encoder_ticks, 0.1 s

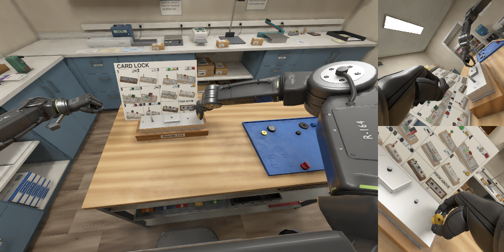R joints 103 29 -121 94 62 -49 76, 603 -101 92, -2 0 -100, 99 10 -2, 19, tips 13 24 104, 20 55 106, 5 56 105, -8 34 48, -18 34 44. L joints 79 59 -92 57 -4 68 76, 598 321 170, 29 -62 -73, -24 69 -68, 0, tips 29 -54 85, 17 -35 54, 4 -34 54, -8 -32 49, -19 -32 46. Torso joints 780. Base. Head -5 48. Camera 134 -5 548, 66 -6 -75, -9 -100 0
3223,2384,671,3119,2751,1494,2907,19,13,24,104,20,55,106,5,56,105,-8,34,48,-18,34,44,2944,2722,996,2696,2005,2824,2916,0,29,-54,85,17,-35,54,4,-34,54,-8,-32,49,-19,-32,46,780,0,0,2048,1992,2594

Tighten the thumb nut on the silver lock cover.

3208,2311,684,3090,2740,1302,3177,4,13,33,101,18,46,104,5,50,103,-8,35,48,-18,35,43,2938,2719,997,2692,2008,2825,2911,0,29,-55,85,17,-35,53,4,-34,54,-8,-32,50,-18,-31,46,783,0,0,2048,1992,2594
